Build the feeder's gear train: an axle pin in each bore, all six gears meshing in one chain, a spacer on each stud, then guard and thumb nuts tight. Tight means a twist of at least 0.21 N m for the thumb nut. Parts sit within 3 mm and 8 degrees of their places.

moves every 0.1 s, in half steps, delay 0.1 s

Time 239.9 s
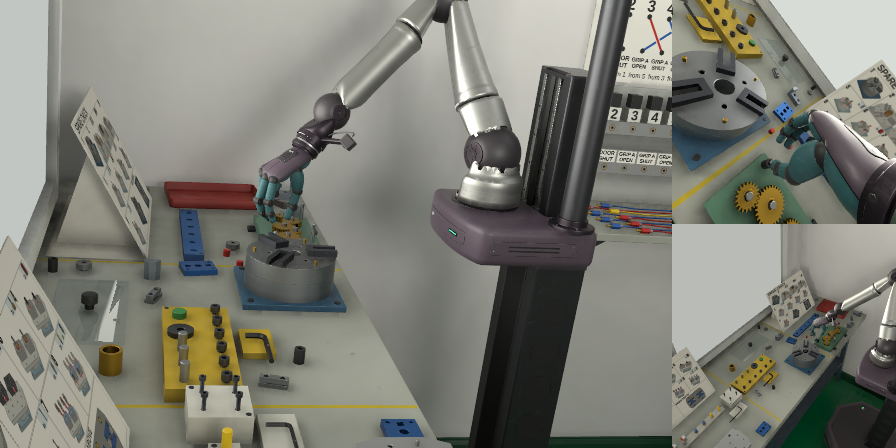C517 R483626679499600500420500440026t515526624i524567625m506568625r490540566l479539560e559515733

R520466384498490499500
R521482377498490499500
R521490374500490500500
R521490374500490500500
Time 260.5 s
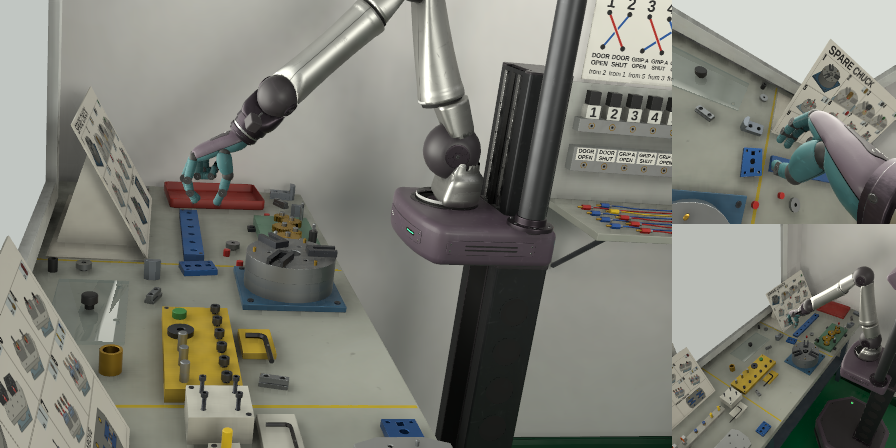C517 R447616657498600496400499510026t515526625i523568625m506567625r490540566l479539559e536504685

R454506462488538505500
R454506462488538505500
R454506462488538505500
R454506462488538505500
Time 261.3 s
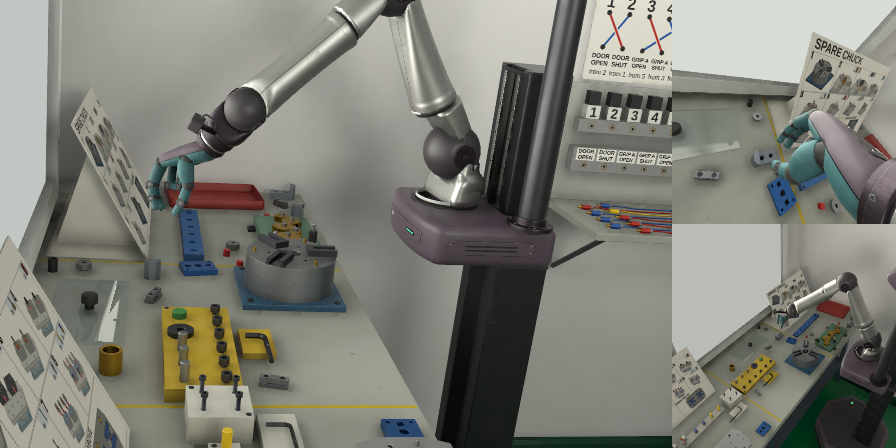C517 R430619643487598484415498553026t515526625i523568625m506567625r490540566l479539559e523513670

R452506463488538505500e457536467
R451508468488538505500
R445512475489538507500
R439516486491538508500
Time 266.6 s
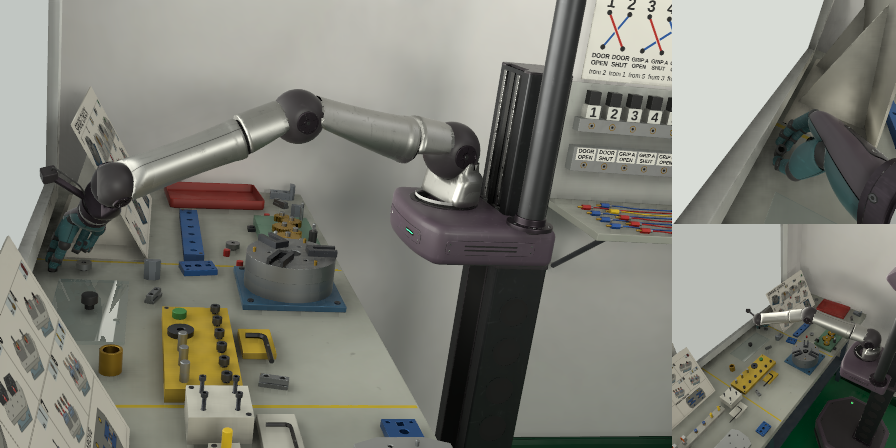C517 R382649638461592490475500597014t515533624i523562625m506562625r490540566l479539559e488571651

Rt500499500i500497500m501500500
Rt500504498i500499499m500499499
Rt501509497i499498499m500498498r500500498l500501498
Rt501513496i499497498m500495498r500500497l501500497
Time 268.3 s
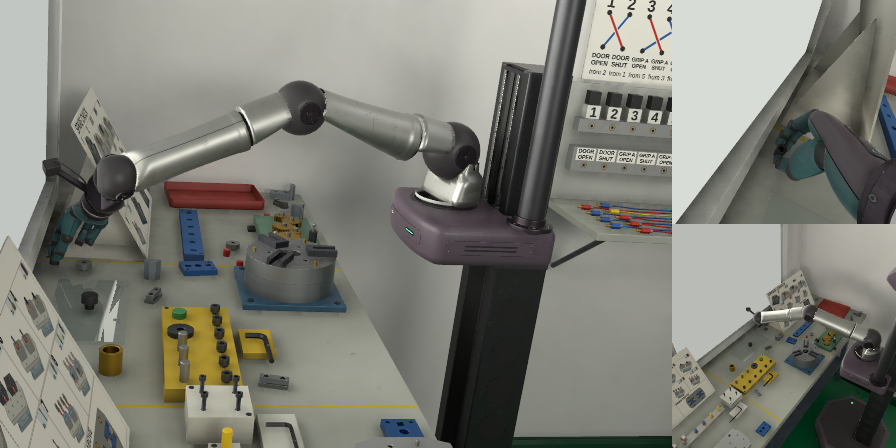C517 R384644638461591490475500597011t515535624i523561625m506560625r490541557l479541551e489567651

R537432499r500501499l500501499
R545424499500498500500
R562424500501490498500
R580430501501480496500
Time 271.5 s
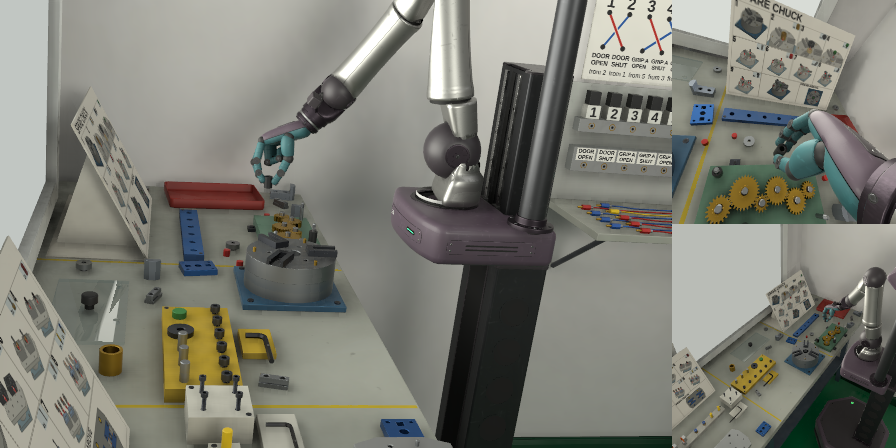C517 R477617711494596472402500521010t515535624i523561625m506560625r490542556l478542550e550500686

R558506600501480498500
R559508598500482500500
R556518593500486500500
R552526582t500508498r500501500
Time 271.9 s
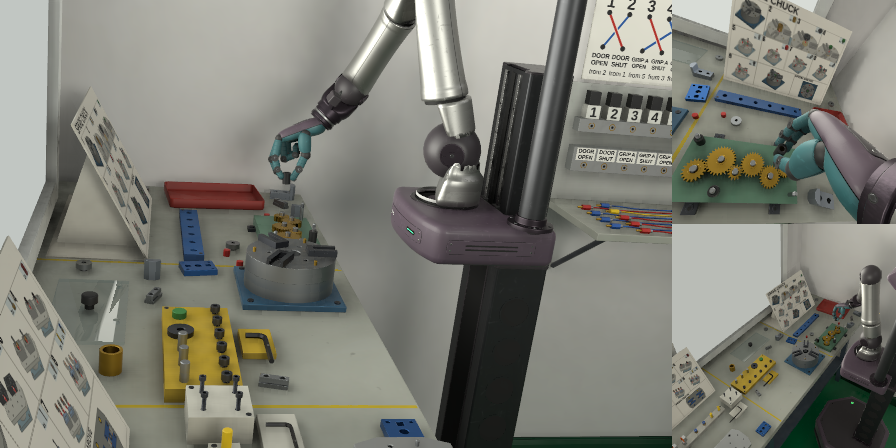C517 R486618727497596472401500510010t515535624i523561625m506560625r490542556l478542550e542502691

R546534569
R538536560
R531536547
R523536535
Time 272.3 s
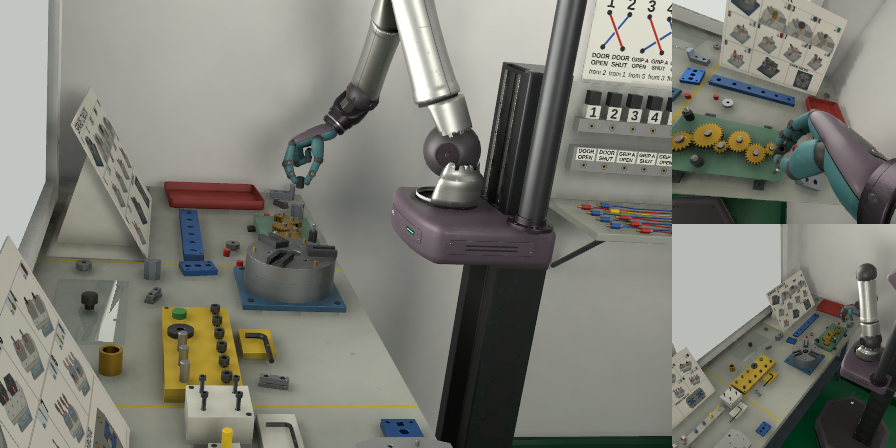C517 R493624739498596472400500508010t515535624i523561625m506560625r490543556l478542550e530508700

R515532520
R508528509
R503518503
hold
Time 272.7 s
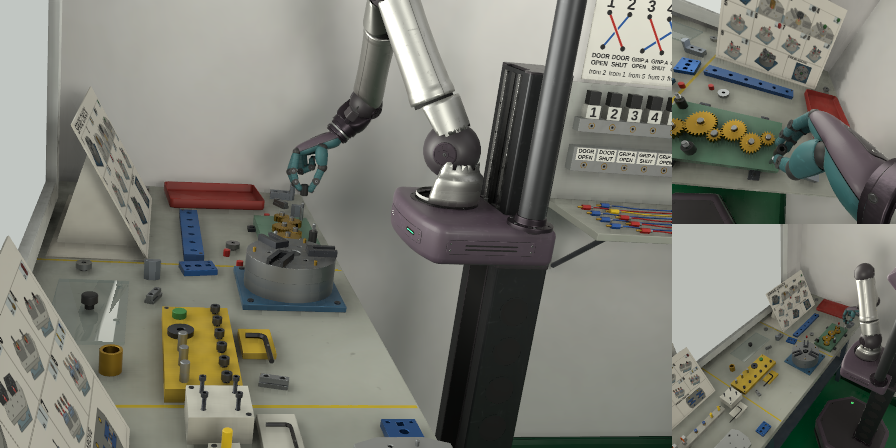C517 R495629742498596472400500508010t515535624i523561625m506560625r490543556l478542550e526511705

R503502500502500501500
R503500500
hold
hold
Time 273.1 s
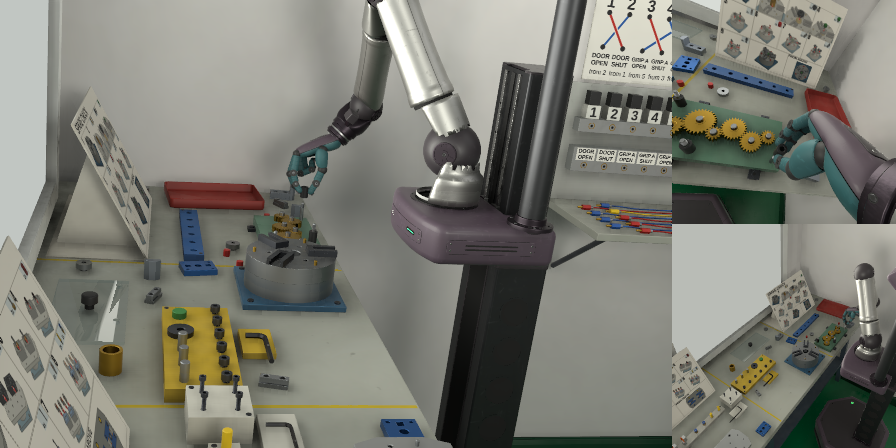C517 R495629742498596473400500508010t515535624i523561625m506560625r490543556l478542550e525511705

R500502500
R500506500500500503500
R500510500
R503512500499500504500
R503512500
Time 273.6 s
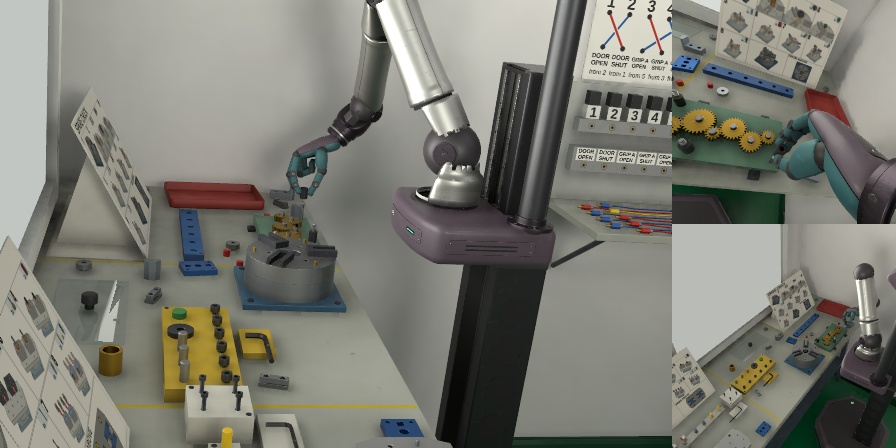C517 R495631742497596473400499508010t515535624i523561625m506560625r490543556l478542550e524512706

R503512500500500503500
R501510498
R501510498500500503500
R501510498
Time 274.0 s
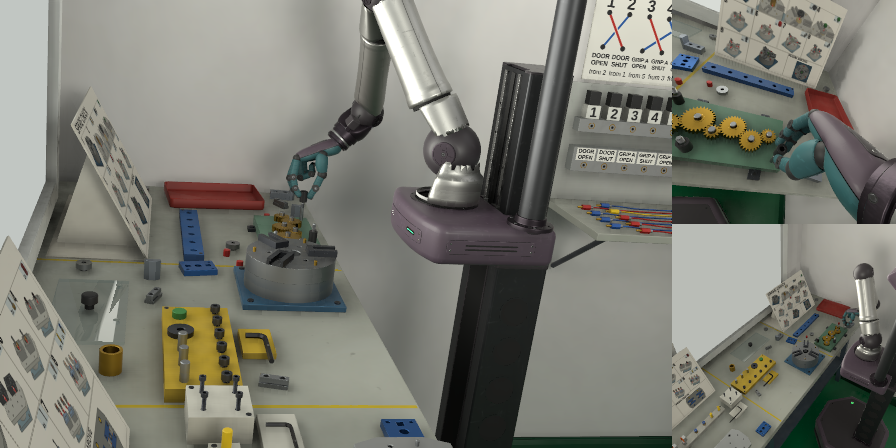C517 R495632742495596473400497508010t515535624i523561625m506560625r490543556l478542550e523513707

R502510501
R502510501
R502510501
hold
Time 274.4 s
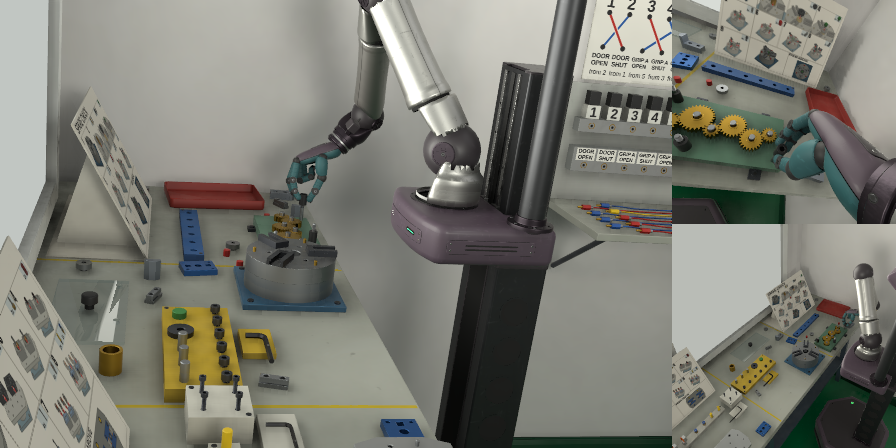C517 R495634742495596473400497508010t515535624i523561625m506560625r490543556l478542550e522514709

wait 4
R501500498
hold
R501500496
hold
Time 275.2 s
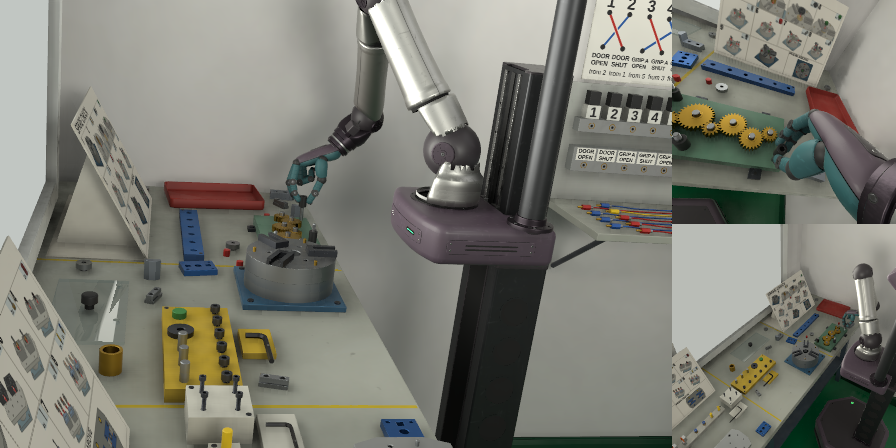C517 R495635742495596473400497508010t515535624i523561625m506560625r490543556l478542550e521515709

hold
Rt500509497m500495497
hold
hold
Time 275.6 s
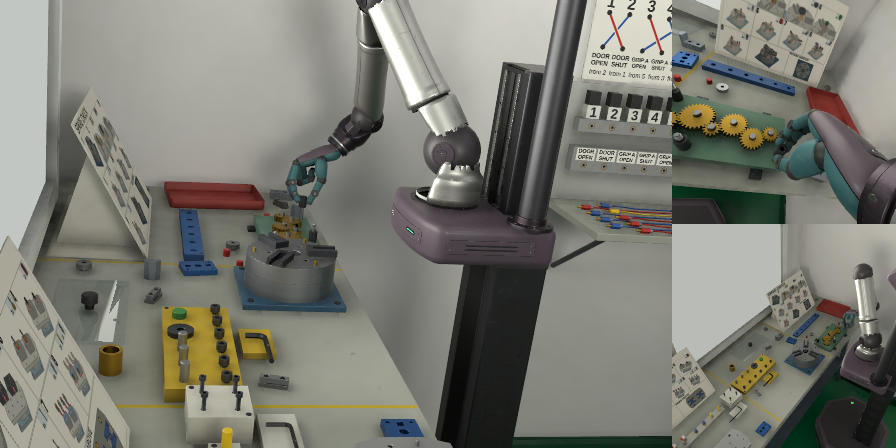C517 R495635741495596473400497508010t515535624i523561625m506560625r490543556l478542550e521514709

R502502501
R502508501
R502514501
R501520498
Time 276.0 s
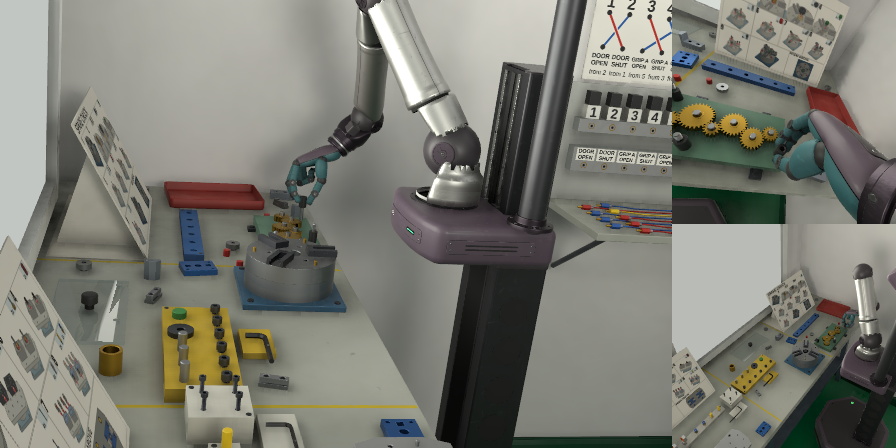C517 R495636742495596473400497508010t515535624i523561625m506560624r490543556l478542550e521515710

R501522498
R501524498
R502524501
R502524501
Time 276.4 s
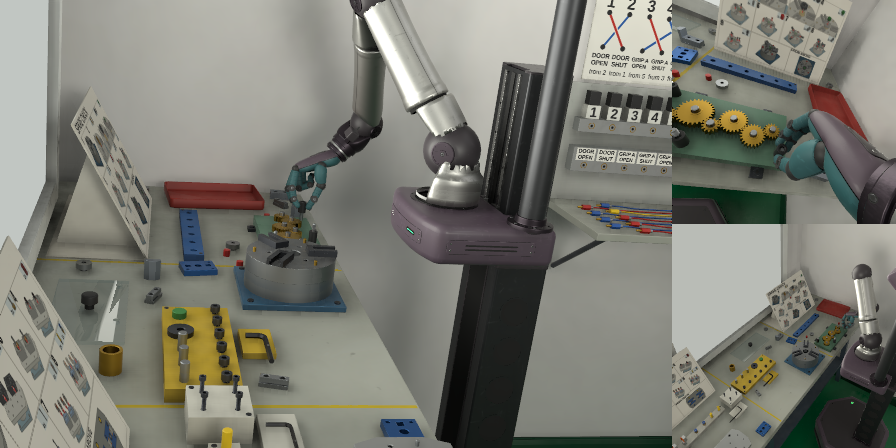C517 R495640742495596472400497508010t515535624i523561625m506560624r490543556l478542550e518518712

R502522501
R501516498
R501510498
hold
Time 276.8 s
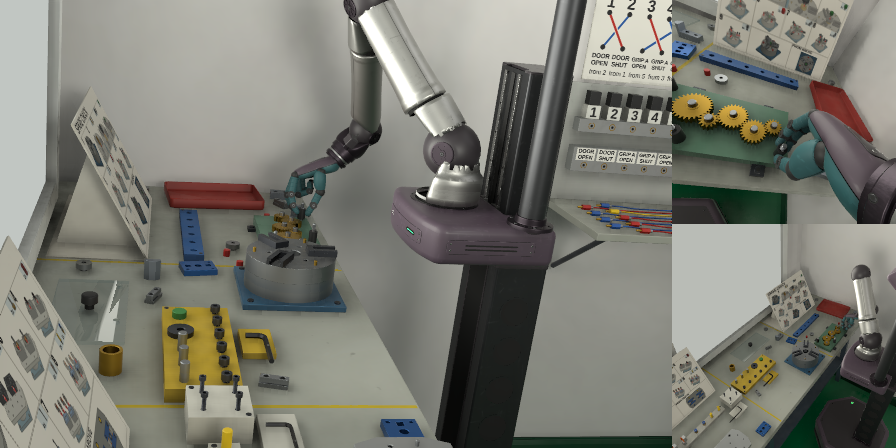C517 R495643742495596472400497508010t515535624i523561625m506560624r490543556l478542550e516520714

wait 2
Rt500507498i500497499m500496498
Rt500502500i500499500m500499500
Rt500499500i500501500m500501500
Rt500497500i500503500m500503500
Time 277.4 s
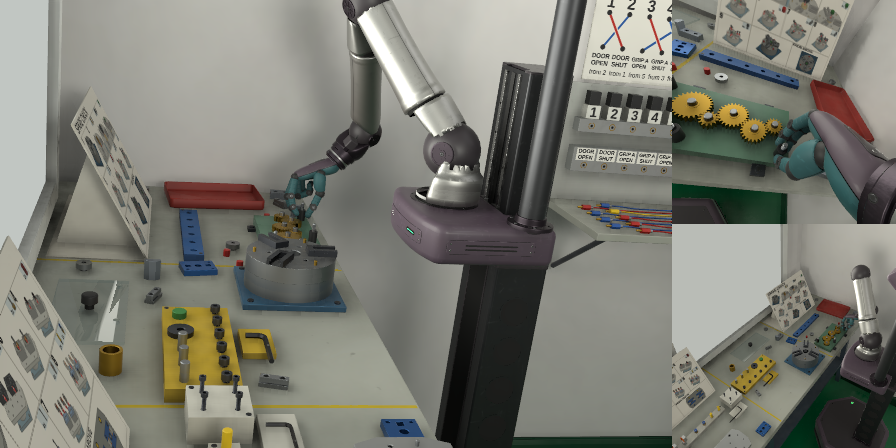C517 R495643742495596473400497508011t515534624i524561625m506560624r490543556l478542550e516520714

Rt500495500i500505500m500505500
Rt500492500i500507500m500507500r500498503l500499503
Rt500494500i500504500r500497504
Rr500498506l501498506
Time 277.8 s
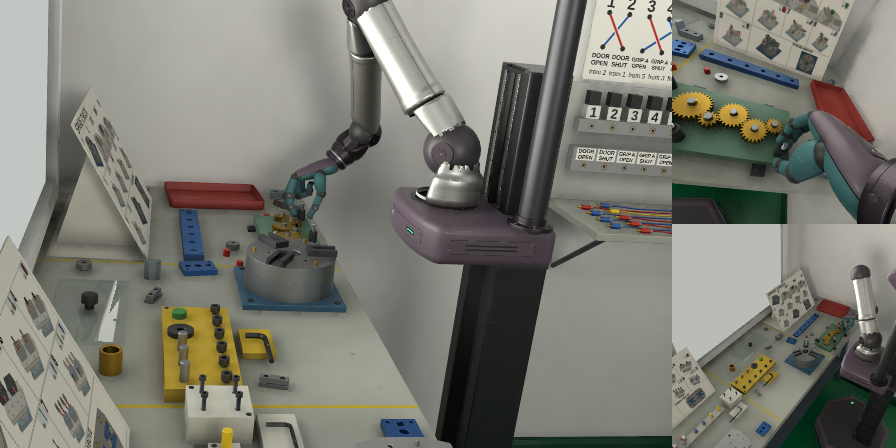C517 R495643742495596473400497508023t515528624i524567625m506566624r490542558l478541552e516520714

Rm501501500l500499503
Ri500500501m501500501r500500503
Rr500500502l501499503
Rr500500502l501499503
Rr500500502
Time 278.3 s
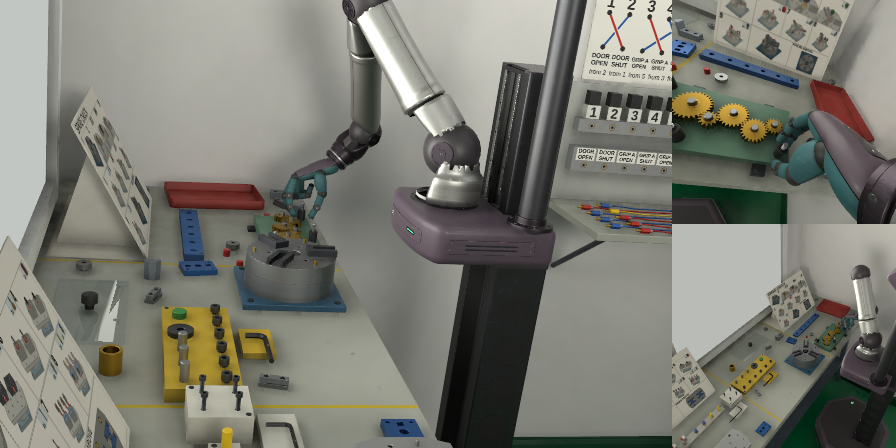C517 R495643742495596473400497508027t515526624i524568626m507568625r490540563l478540556e516520714

Rr500500502l500500502
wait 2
R502488501
R500474503
R501456506
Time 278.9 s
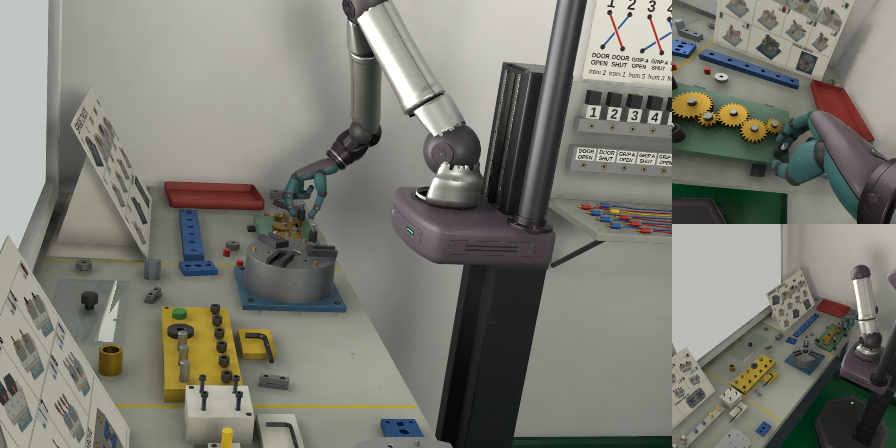C517 R495643742495596473400497508027t515526624i524568626m507568625r490540566l479539560e517519714

R497442503t500499501
R489430488503496500500
R479422469504494498500t500499500i500501500m500501500
R463424441508490496500
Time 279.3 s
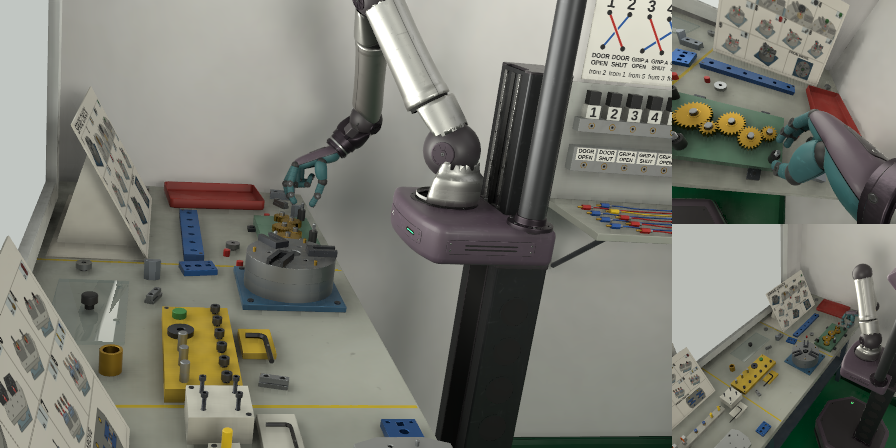C517 R494635742495596473400497507028t514525625i524568626m507568625r490540566l479539560e521515709

R453428422511488496500t501498500i500502500m500502500
R446438406511486496500
R443446396511484496500
R444462389511484499500t500499500
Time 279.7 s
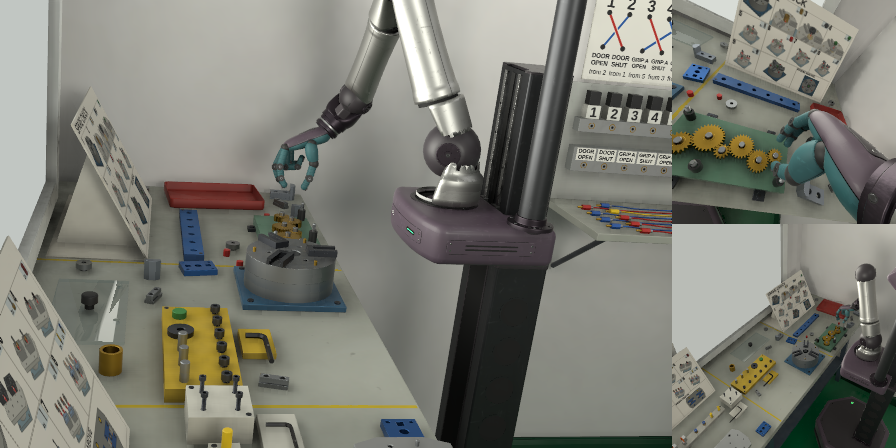C517 R487624731498597478400499501031t515524625i524570626m507570625r490540566l479539560e534506695

R443476383510484500500i500501500m500501500
R443486380510486500500
R444490379509486502500t500499500
R445492382509486502500
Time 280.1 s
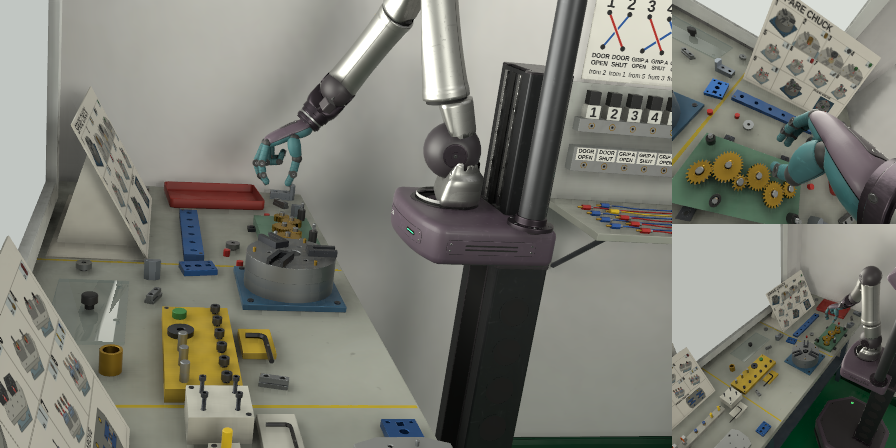C517 R478619713501599483400500492032t515523625i524571626m507571625r490540566l479539560e544502687

R446492383509486502500i500501500m500501500
R445492382509486502500
R445492382510486503500t500499500
R445492382510486503500
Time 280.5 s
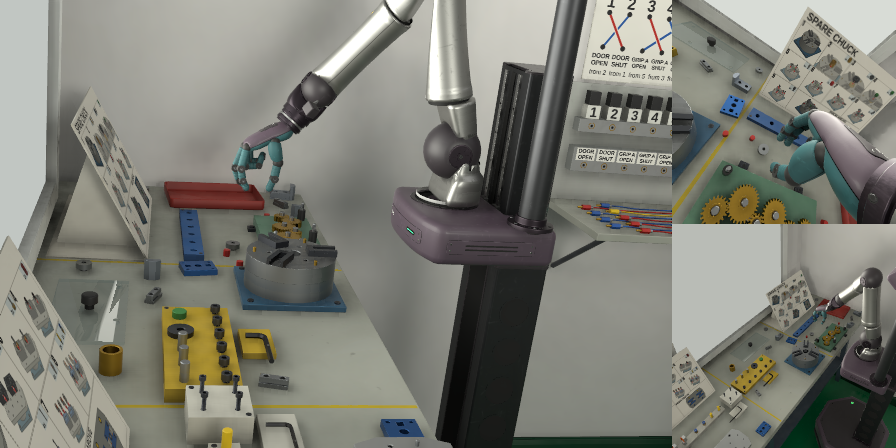C517 R467618692502599489401500483034t515522625i524572626m507572626r490540566l479539560e547501682

R445492382510486503500i500501500m500501500
R445492382507486504500
R444492379507486504500t500499500
R443492380507486504500
